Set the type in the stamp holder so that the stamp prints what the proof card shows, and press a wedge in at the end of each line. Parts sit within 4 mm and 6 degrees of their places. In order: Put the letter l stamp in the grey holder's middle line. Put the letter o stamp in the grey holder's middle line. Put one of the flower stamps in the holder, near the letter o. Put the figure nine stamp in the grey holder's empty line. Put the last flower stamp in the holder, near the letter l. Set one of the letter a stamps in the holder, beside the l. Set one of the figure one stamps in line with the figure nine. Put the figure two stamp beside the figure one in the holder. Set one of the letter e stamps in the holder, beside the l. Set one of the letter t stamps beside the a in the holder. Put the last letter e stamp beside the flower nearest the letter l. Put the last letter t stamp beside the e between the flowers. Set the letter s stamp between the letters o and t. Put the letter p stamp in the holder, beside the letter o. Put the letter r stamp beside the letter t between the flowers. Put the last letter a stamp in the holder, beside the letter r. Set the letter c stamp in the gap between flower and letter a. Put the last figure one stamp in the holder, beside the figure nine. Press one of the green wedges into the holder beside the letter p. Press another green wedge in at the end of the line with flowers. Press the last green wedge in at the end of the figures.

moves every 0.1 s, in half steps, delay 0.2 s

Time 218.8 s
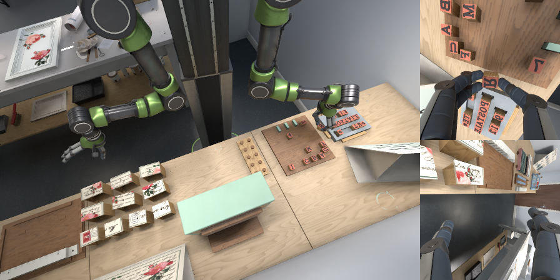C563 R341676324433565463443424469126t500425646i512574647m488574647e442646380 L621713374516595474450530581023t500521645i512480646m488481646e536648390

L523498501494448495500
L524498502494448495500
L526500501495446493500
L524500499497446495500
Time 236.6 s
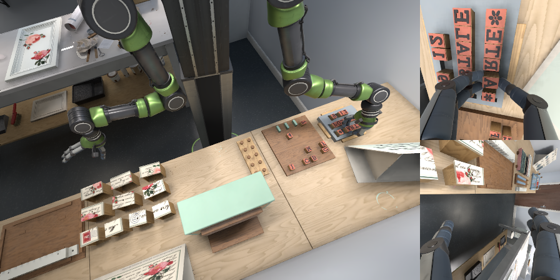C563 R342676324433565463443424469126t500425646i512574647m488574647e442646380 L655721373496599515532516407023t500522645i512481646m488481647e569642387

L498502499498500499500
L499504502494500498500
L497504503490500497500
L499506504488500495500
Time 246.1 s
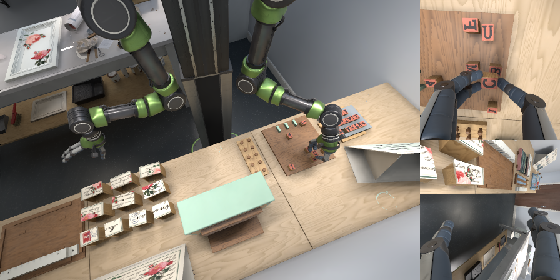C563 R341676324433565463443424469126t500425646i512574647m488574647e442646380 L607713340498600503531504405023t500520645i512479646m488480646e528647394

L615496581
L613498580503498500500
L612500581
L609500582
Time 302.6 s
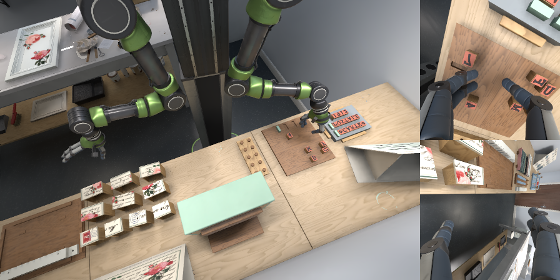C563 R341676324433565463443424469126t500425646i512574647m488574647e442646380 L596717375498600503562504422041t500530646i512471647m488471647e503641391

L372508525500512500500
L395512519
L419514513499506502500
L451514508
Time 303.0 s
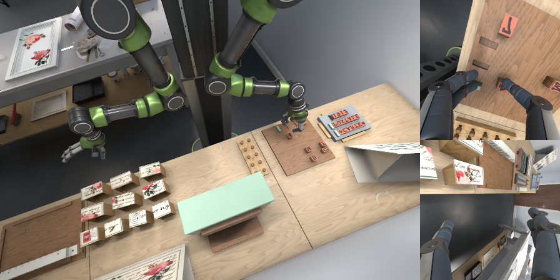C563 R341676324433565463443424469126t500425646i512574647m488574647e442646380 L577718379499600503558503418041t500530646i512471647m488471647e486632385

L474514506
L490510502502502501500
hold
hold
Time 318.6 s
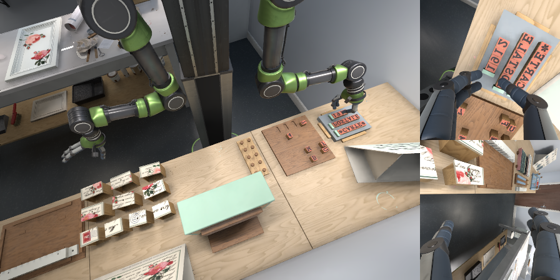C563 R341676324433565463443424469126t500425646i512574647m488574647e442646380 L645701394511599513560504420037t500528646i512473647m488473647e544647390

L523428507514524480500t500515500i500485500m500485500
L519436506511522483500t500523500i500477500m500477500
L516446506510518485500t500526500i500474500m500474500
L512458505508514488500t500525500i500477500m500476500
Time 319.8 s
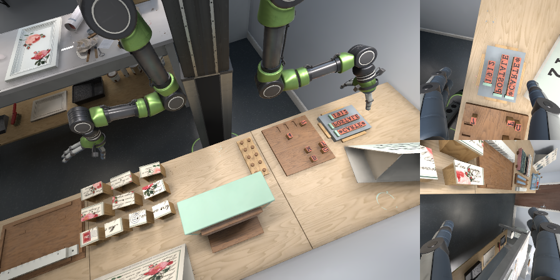C563 R341676324433565463443424469126t500425646i512574647m488574647e442646380 L651685396529594520545505411126t500576645i512426646m488426647e543648390

hold
hold
hold
hold
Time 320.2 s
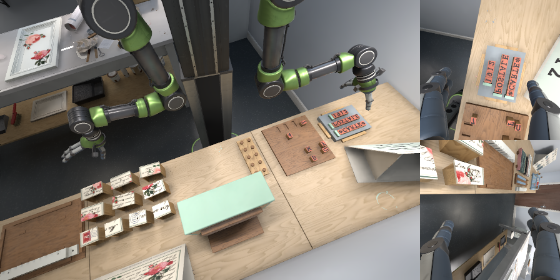C563 R341676324433565463443424469126t500425646i512574647m488574647e442646380 L651685396529594520545505411126t500576645i512426646m488426647e543648390

hold
hold
hold
hold
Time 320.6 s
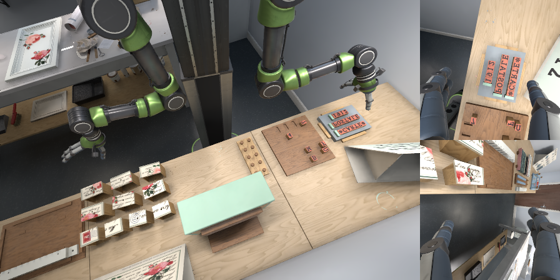C563 R341676324433565463443424469126t500425646i512574647m488574647e442646380 L651685396529594520545505411126t500576645i512426646m488426647e543648390

done
